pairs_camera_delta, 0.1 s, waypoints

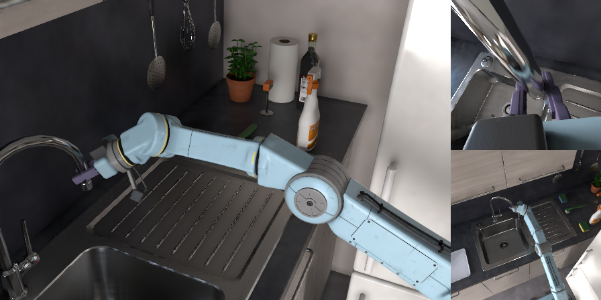R -300 56 966, -87 44 21, -6 -52 85, 23. Camera 1708, 1 -85 -52

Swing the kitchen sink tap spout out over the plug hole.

position x=+1 y=+1 z=-1 rotation rx=+0.0 ry=+0.2 rz=-0.2 grip=-10
